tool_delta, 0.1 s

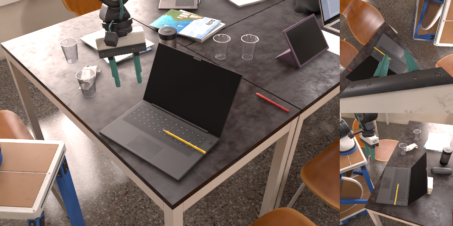R -113 517 749, 10 98 -18, -98 7 -19, 42. Camera 1560, -1 64 77, 100 2 0

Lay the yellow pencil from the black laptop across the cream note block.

R474485531505509486485
